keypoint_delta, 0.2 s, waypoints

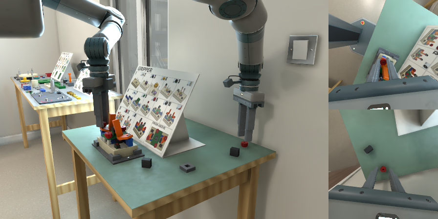R 288 325 864, 0 100 0, -20 0 98, 40. L -222 278 876, 0 100 0, 38 0 93, 23. Base. Camera 367, 0 25 97, 100 0 0

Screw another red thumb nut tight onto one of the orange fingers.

R500500500 L500500500515499480482499520 B500500500
